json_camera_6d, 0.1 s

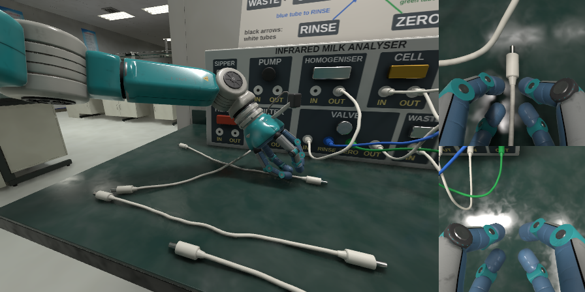R 469 -81 117, 18 60 78, 49 63 -60, 22, tips 0 -18 123, 18 0 123, 0 18 123, -18 0 123. L 152 45 376, 64 77 -5, 16 -20 -97, 22, tips 0 17 124, 18 0 123, 0 -18 123, -18 0 123. Base. Head 19 19. Camera 192, 0 -95 -33
{"right": {"position": [0.469, -0.081, 0.117], "rotation": [0.853, -0.491, 0.174, 0.487, 0.633, -0.601], "gripper": 0.022, "thumb": [0.000, -0.018, 0.123], "index": [0.018, 0.000, 0.123], "middle": [0.000, 0.018, 0.123], "ring": [-0.018, 0.000, 0.123]}, "left": {"position": [0.152, 0.045, 0.376], "rotation": [0.753, -0.611, 0.245, 0.156, -0.196, -0.968], "gripper": 0.022, "thumb": [0.000, 0.017, 0.124], "index": [0.018, 0.000, 0.123], "middle": [0.000, -0.018, 0.123], "ring": [-0.018, 0.000, 0.123]}, "base": [0.000, 0.000, 0.000], "head": [0.331, 0.331]}

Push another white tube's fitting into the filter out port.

{"right": {"position": [0.468, -0.081, 0.117], "rotation": [0.853, -0.491, 0.174, 0.487, 0.634, -0.601], "gripper": 0.023, "thumb": [0.000, -0.018, 0.123], "index": [0.018, 0.000, 0.123], "middle": [0.000, 0.018, 0.123], "ring": [-0.018, 0.000, 0.123]}, "left": {"position": [0.157, 0.048, 0.375], "rotation": [0.753, -0.611, 0.245, 0.156, -0.196, -0.968], "gripper": 0.022, "thumb": [0.000, 0.017, 0.123], "index": [0.018, 0.000, 0.123], "middle": [0.000, -0.018, 0.123], "ring": [-0.018, 0.000, 0.123]}, "base": [0.000, 0.000, 0.000], "head": [0.331, 0.331]}
